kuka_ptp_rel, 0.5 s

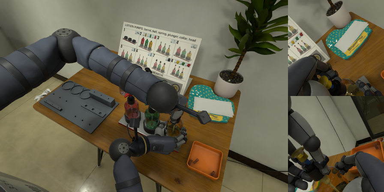R joints 7 0 -49 105 -68 -91 147, 508 -69 83, 94 7 -34, 7 -100 0, 53, tips 15 12 124, 24 80 125, 7 81 125, -10 43 56, -22 42 50. L joints 91 8 -98 100 52 -85 97, 512 -68 136, -1 1 -100, -100 -1 0, 21, tips 18 -30 124, 21 -68 125, 4 -65 124, -12 -61 122, -28 -63 109. Torso joints 625. Base. Camera 174 -165 604, 57 39 -72, 56 -83 -1

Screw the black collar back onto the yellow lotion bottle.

R: PTP_REL {A1 -0.17, A2 -0.02, A3 0.38, A4 0.31, A5 -0.21, A6 -0.27, A7 -0.23}
R: GRIP(38.2)
L: PTP_REL {A1 0.89, A2 4.86, A3 -0.75, A4 1.80, A5 1.62, A6 13.29, A7 -17.75}
L: GRIP(3.1)
L: SET_thumb({thumb_x -3.1, thumb_y -8.6, thumb_z -4.0})
L: SET_index({index_x 0.3, index_y 5.8, index_z -2.6})
SET_torso({t1 -1.5})
